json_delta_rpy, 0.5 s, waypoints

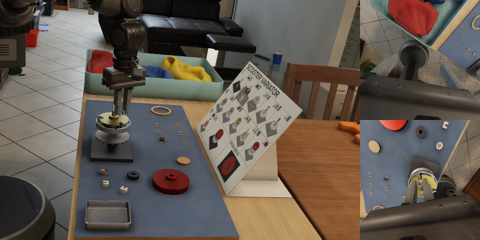R 292 -598 158, 0 0 -100, -99 -15 0, 16. L 386 -28 324, 0 0 -100, 0 -100 0, 110. Base. Camera -190 -1580 623, 52 75 -40, 85 -52 13

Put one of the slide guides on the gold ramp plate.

{"right": {"position": {"x": 0.3, "y": -0.6, "z": -13.3}, "rotation": {"roll": 0.1, "pitch": -0.1, "yaw": 0.0}, "grip": 0.12}, "left": {"position": {"x": 0.1, "y": 0.3, "z": 0.2}}, "base": {"forward": 0.0, "left": 0.1, "turn_left": 0.0}}
